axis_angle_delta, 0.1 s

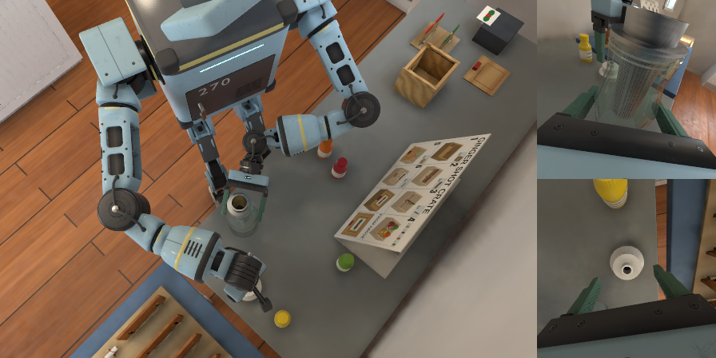R 570 -206 87, -1 0 -100, 39 -92 0, 90. L 392 -131 100, 72 -60 -34, -64 -77 0, 93. Base. Camera 720 -220 1219, -32 17 -93, 47 88 0

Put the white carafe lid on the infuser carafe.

right position: 0.1 0.1 -0.5; gripper: 8.7
left position: 0.0 0.0 0.0; gripper: 8.4
base: 0.0 0.0 0.0
